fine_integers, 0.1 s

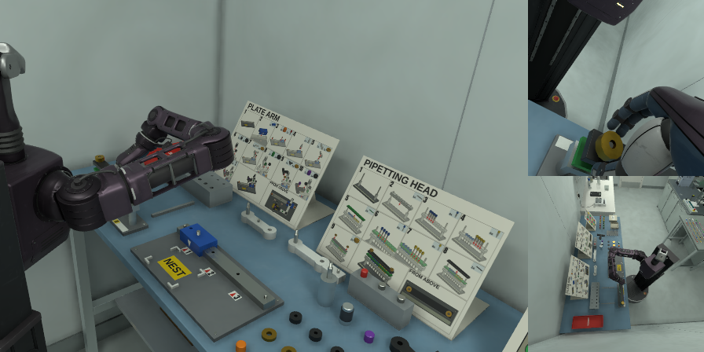R 386 -53 144, 0 1 -100, -72 69 0, 36, tips 13 15 105, 20 64 105, 5 64 105, -8 34 56, -18 33 50. Base. Camera -618 -765 800, 85 27 -45, 34 -94 7
38609,-5317,14365,-12269,28895,92,3649,1265,1467,10457,1978,6358,10525,547,6395,10548,-807,3369,5567,-1757,3275,4973,0,0,0

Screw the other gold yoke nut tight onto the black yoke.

38638,-5235,14314,-17677,25955,-17,3679,1278,1473,10459,1976,6341,10523,547,6463,10530,-793,3375,5513,-1736,3268,4975,1,9,1
